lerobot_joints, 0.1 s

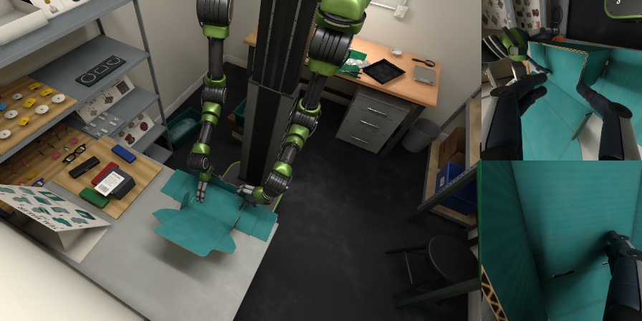R joints -18 0 75 13 -98 10, 406 -79 797, 25 16 -96, 97 4 26, 126, tips 0 -75 145, 12 74 146, -12 74 146. L joints 4 -12 99 10 -83 -92, 405 114 905, 10 -77 -64, 2 64 -77, 45, tips 0 31 145, 12 -30 146, -12 -30 147. Torso joints 787. Base. Camera 959 331 1979, -55 -24 -80, -48 88 6
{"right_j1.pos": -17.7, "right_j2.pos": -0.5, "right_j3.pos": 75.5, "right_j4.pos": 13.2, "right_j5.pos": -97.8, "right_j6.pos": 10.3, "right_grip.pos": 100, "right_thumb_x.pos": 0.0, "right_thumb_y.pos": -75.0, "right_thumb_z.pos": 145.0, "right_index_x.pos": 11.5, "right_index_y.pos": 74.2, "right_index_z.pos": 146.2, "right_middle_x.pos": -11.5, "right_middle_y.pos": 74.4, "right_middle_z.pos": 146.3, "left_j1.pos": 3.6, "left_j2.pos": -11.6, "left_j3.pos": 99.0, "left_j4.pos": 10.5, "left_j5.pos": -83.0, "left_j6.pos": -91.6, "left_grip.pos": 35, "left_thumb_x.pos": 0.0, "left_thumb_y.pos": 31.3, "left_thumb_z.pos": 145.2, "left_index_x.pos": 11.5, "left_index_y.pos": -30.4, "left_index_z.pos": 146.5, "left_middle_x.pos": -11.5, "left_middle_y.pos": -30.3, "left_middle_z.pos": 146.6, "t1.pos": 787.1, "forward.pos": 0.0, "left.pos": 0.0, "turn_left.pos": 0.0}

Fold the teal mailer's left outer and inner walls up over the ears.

{"right_j1.pos": -17.3, "right_j2.pos": 1.2, "right_j3.pos": 72.3, "right_j4.pos": 13.7, "right_j5.pos": -99.1, "right_j6.pos": 9.6, "right_grip.pos": 93, "right_thumb_x.pos": 0.0, "right_thumb_y.pos": -74.8, "right_thumb_z.pos": 145.7, "right_index_x.pos": 11.5, "right_index_y.pos": 73.4, "right_index_z.pos": 145.9, "right_middle_x.pos": -11.5, "right_middle_y.pos": 46.4, "right_middle_z.pos": 153.3, "left_j1.pos": 4.1, "left_j2.pos": -11.5, "left_j3.pos": 99.4, "left_j4.pos": 10.4, "left_j5.pos": -83.5, "left_j6.pos": -92.0, "left_grip.pos": 36, "left_thumb_x.pos": 0.0, "left_thumb_y.pos": 31.1, "left_thumb_z.pos": 144.9, "left_index_x.pos": 11.5, "left_index_y.pos": -30.8, "left_index_z.pos": 146.5, "left_middle_x.pos": -11.5, "left_middle_y.pos": -30.7, "left_middle_z.pos": 146.7, "t1.pos": 786.5, "forward.pos": 0.1, "left.pos": 0.0, "turn_left.pos": 0.0}
